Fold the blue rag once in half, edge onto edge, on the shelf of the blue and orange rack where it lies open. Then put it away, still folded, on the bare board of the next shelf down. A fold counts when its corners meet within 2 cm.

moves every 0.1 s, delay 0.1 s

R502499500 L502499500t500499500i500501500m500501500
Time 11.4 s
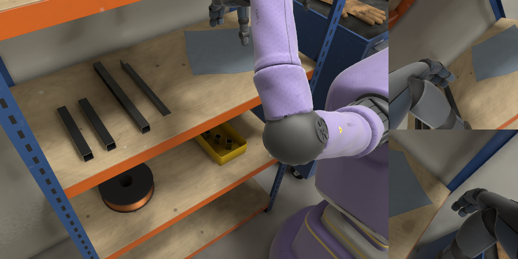C548 R580631508500600501445500583082t517489604i526592607m507592607e662613508 L519603415500600500556500417083t517511604i526408607m507408607e537599332

R506496503 L502504500t500497501i500502500
R512491507500502500500e511491502 L503513502500502500500t500492502i500506501m500503501
R520484513500503501500e519484503 L503526503500503500500t500494501i500502500m500501500
R528478519500504501500e523486505 L504537504500504500500t500488502i500506501m500503500
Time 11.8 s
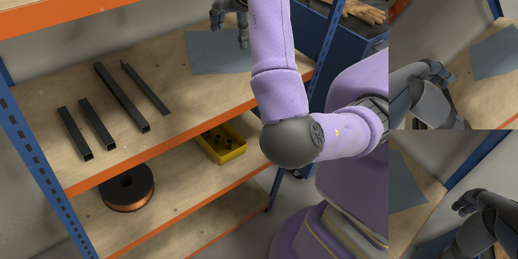C548 R582630509501600501446500584082t517489604i526592607m507592607e664611509 L519606416500600500555500416082t517508605i526410607m507410607e536601331

R532475523500505500500e524492506 L504544506500505500500t500497500i500503500m500503500
R534473524500505500500 L504546507500505501500t500499500i500505500m500505500
R534474524500505500500 L505546506500505500500t500500499
R533474524500504500500e526485500 L505544505500504500500t500498499i500505499m500505499
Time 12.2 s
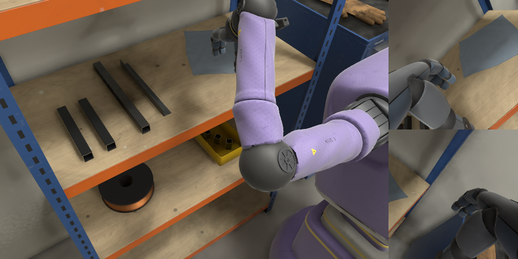C548 R597618520500600501452499588082t517489604i526592607m507592607e675606511 L520627419500600500548500412070t517500606i526415607m507415607e529615330

R528478520500504500500e522485498 L504538504500504500500
R522482515500503500500 L503529503500503500500t500497500i500504500m500504500
R513490509500502500500 L502517502500502500500t500496500m500501500
R506496503 L502506500t500490500i500507500m500504500
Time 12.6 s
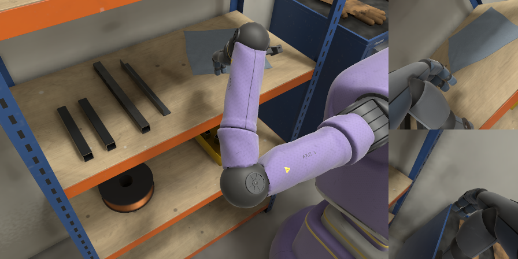C548 R607610528500600500457500590082t517489604i526592607m507592607e685601511 L521643421500600500544500410062t517498606i526420606m507420606e523636335

Lt500499500i500501500m500501500
R502499499 Lt500494500i500506500m500503500
Lt500504500i500501500m500501500
hold
hold
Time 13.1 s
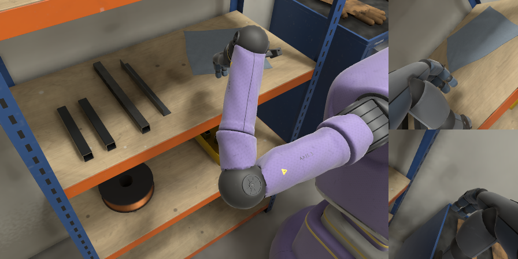C548 R608610529500600500458499591082t517489604i526592607m507592607e686601511 L521644421500600500543500410052t517492606i526424607m507424607e522639336

R502498499 L502498498
L502498497
R502498499
hold
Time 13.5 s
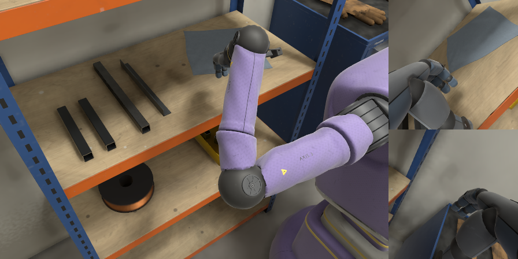C548 R608609529500600500458500591082t517489604i526592607m507592607e686601511 L521643420500600500543500410056t517496606i526424606m507424606e522640336

hold
R502498499
R502495499 L501499499
R503491499e499494498 L501500499e500500501
R502486498e499489496 Le501501501
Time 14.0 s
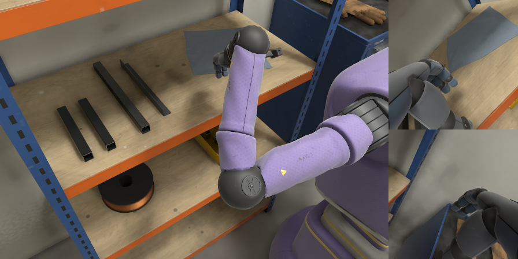C548 R608609528500600500458500591082t517489604i526592607m507592607e686600511 L521643420500600500543500410056t517496606i526424606m507424606e522640336

R502483498e499486495 Le502500501
R502483499e499485495 L502500499e503499500
R501482500e499483494 Le504498499
R501482500e499483494 Le504497499
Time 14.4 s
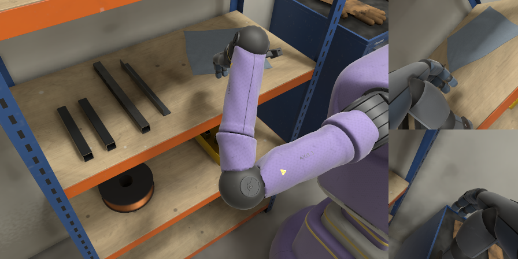C548 R608602528500600500457500591082t517489604i526592607m507592607e686594509 L521643420500600500543500410056t517496606i526424606m507424606e523641337

R501485500e499485495 L501499499e504497498
R501487501e498488496 L501498499e504496498
R501490501e498491497 Le503497499
R501495500 L502498499
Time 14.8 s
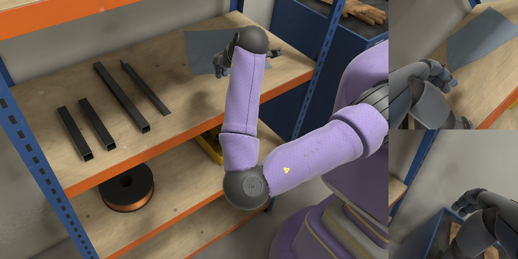C548 R608596528500600500457500591082t517489604i526592607m507592607e686587506 L521643420500600500543500410056t517496606i526424606m507424606e525640336

hold
R501499500
hold
hold
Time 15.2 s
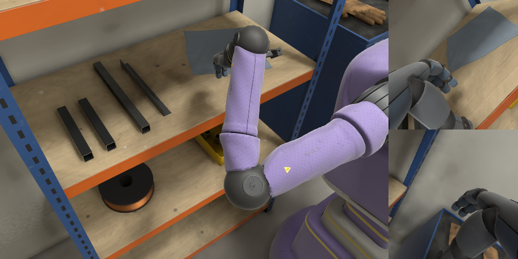C548 R608595529500600500458500591082t517489604i526592607m507592607e686586506 L521643420500600500543500410056t517496606i526424606m507424606e525640336

hold
L499501508500501500500t500499500i500501500m500501500
L496504518500502500500m500501500
R502499500 L494506523500503501500t500494500i500504500m500502500e492500519
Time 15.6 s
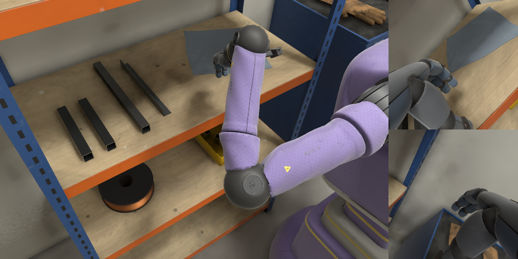C548 R608594528500600500457499591082t517489604i526592607m507592607e686586506 L521644422500600500542500409056t517496606i526424606m507424606e525638336

L493507526501504501500t500499500i500501500m500501500e492519532
L493508530501505500500t500493500i500506500m500503500
L491509534500506500500t499500500i500501500m500501500
L490510539500506500500t500492500i500506500m500503500
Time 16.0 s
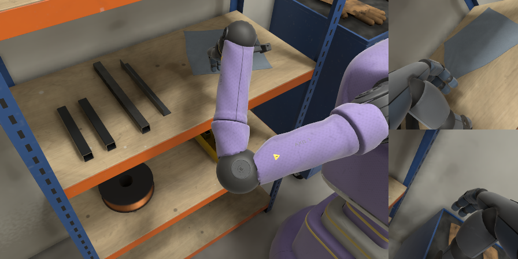C548 R608595529500600500457500591082t517489604i526592607m507592607e686586506 L517647433500600500538500407050t517492606i526426607m507426607e521642347

L489511541500506501500t500501500i500501500m500501500
L489512541501506501500t500492499i500506499m500503499
L489512541501506501500t500501500i500501500m500501500
L489511539500506501500t500492499i500506499m500504500
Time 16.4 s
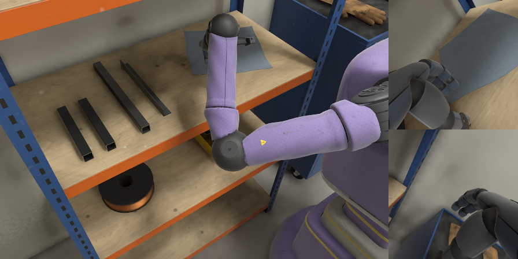C548 R608594529500600500458499591082t517489604i526592607m507592607e686586506 L511653451500600500529500404043t517488606i526430606m507430606e520649366

L491509535500506500500t500499500i500503500
L493509529501505500500t500493499i500505499
L495509519t500501500i500500501
L498510509i500501500m500501500
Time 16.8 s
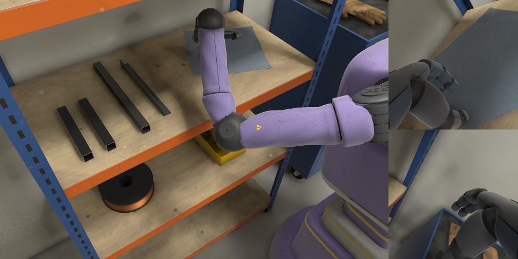C548 R608594529500600500458500591082t517489604i526592607m507592607e686586506 L506658466500600500520500402034t517483605i526434606m507434606e522650380

L500510503
L501510500
L501505499
L501501499
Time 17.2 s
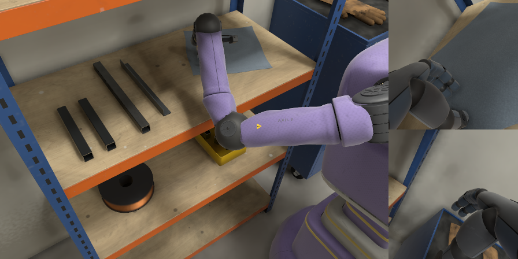C548 R608594528500600500457499591082t517489604i526592607m507592607e686586506 L505663469500600500520500402034t517484605i526435606m507435606e523652382

Lt500501500
hold
L502500497t500501501
L505501492500497500500
L508501485500493500500t500502501
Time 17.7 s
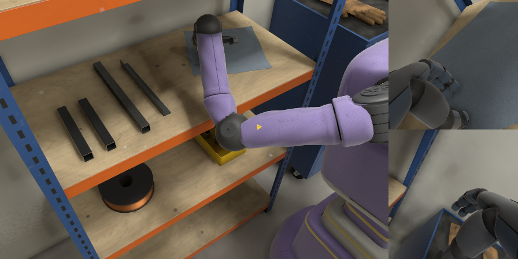C548 R608594529500600500458500591082t517489604i526592607m507592607e686586506 L505663469500600501520501402034t517484605i526435606m507435606e523652381

L510501480500490500500
L511501477500488500500
L513502476500488499500t501503500
L513502476500488499500
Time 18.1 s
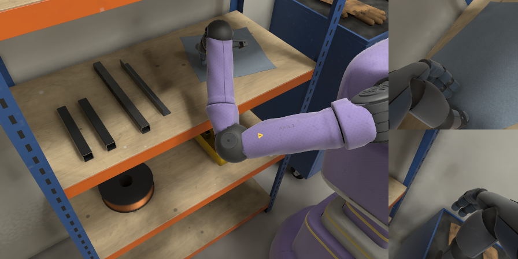C548 R608594529500600500457500591082t517489604i526592607m507592607e686586506 L509663460499600501535501406034t516484606i526435606m507435606e523654374

L512502476500489500500
L512502477500489500500t501503500
L511502479499490500500t500504500
L509500483499493500500
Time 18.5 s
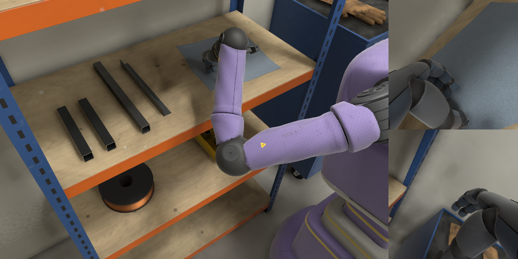C548 R608594529500600500458500591082t517489604i526592607m507592607e686586506 L514663451499600501550501413034t517484605i526435606m507435606e523654365

L506493490500496499500
L504485497
L504479504t500499500
L506480513
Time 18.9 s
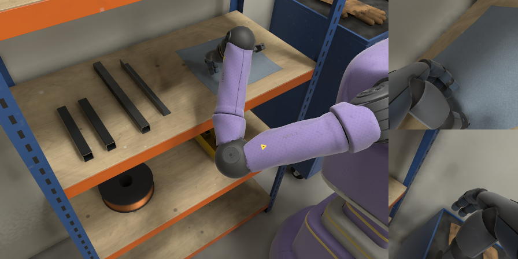C548 R608594529500600500457500591082t517489604i526592607m507592607e686586506 L516660448500600501554500416037t517488605i526435606m507435606e522653362

L510487525500501501500t500494500i500503500m500501500
L514494535500502501500t500499500i500499500m500499500
L517496541500502500500t500493499i500504499m500502500
L517496544500502500500t500499500i500500501m500499500
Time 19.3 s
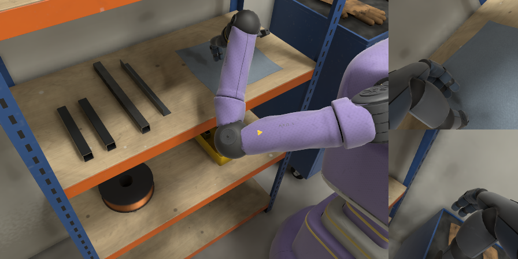C548 R608594529500600500458499591082t517489604i526592607m507592607e686586506 L520656461500600500553500415033t517484606i526435606m507435606e522652376

L517497544t500494499i500504499m500502500
L518497544500502501500t500501500i500500501m500499500
L518497543t500495500i500504500m500502500
L517497543501502500500t500502501i500499501m500499501
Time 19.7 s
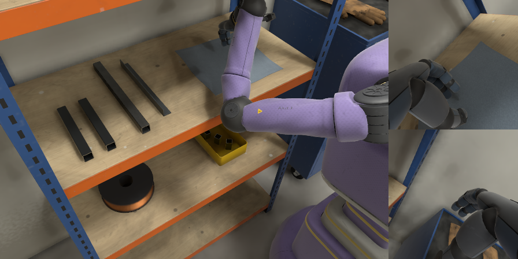C548 R608594529500600500458499591082t517489604i526592607m507592607e686586506 L527655480500600500551500414028t517481605i526437606m507437606e527651396

L517497543501502500500t500496500i500504500m500502500
L517496544501502500500t500501500i500501500m500501500
L517496543500502500500t500496499i500504499m500502499
L516497540t500501500i500501500m500501500
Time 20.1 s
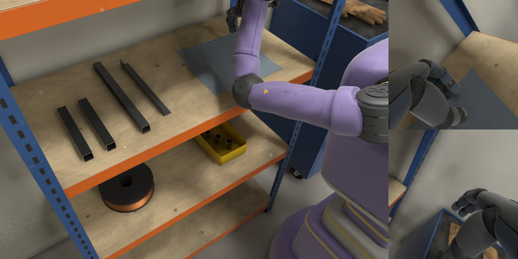C548 R608594529500600500458499591082t517489604i526592607m507592607e686586506 L533654498500600500549500413025t517479605i526439606m507439606e535647413

L513498531501501501500
L509498520
L504498509
hold
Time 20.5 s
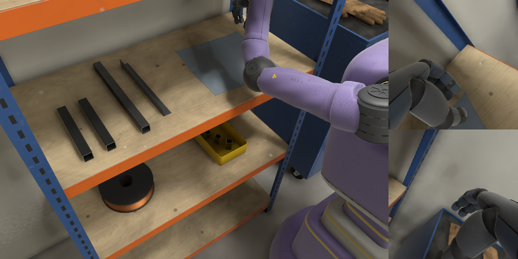C548 R608594529500600500457500591082t517489604i526592607m507592607e686586506 L538654512500600500547500412024t517479605i526439606m507439606e543642424

hold
L500500499
L495506502500499500500
L490513505500497500500
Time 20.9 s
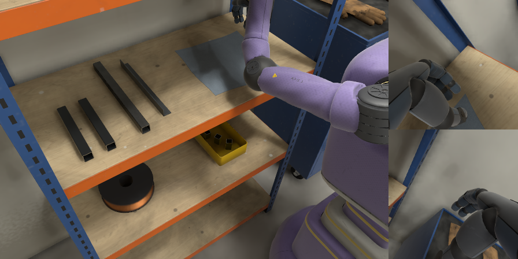C548 R608594529500600500457499591082t517489604i526592607m507592607e686586506 L538654513499600500547501412024t517479605i526439606m507439606e543642424

L490516506500496500500
L493516504500497500500
L497514501
L499512499
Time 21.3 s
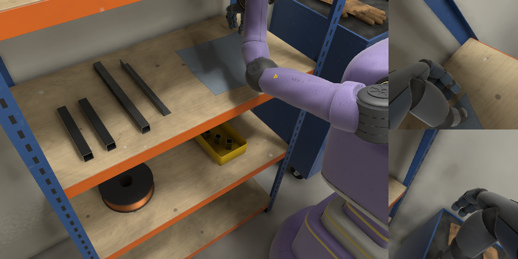C548 R608594529500600500458500591082t517489604i526592607m507592607e686586506 L534661515500600500551500414024t517479605i526439606m507439606e545643425

L500507499
hold
hold
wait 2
L501502498t500496500i500505500m500505500
